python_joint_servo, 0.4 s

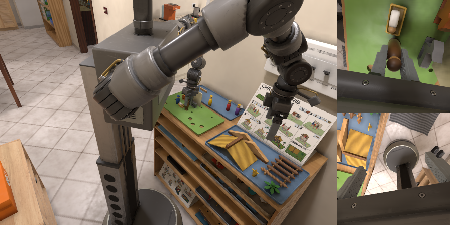R joints 133 -1 -136 98 -38 37 -165, 517 -59 410, 0 0 -100, -11 -99 0, 110. L joints 28 89 -87 119 -38 -18 69, 169 497 69, -9 -10 -99, 63 77 -14, 23. Torso joints 931. Base. Camera 295 -686 862, -17 79 -59, 97 24 4
right.servo_j([2.323, -0.025, -2.376, 1.718, -0.661, 0.641, -2.874])
right.gripper.move(0.110)
left.servo_j([0.484, 1.545, -1.516, 2.070, -0.664, -0.322, 1.197])
left.gripper.move(0.023)
torso.move(0.931)
base.move(0.000, 0.000, 0.000)

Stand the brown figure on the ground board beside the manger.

right.servo_j([2.323, -0.025, -2.377, 1.716, -0.661, 0.641, -2.874])
left.servo_j([0.476, 1.521, -1.521, 2.046, -0.653, -0.326, 1.191])
left.gripper.move(0.000)
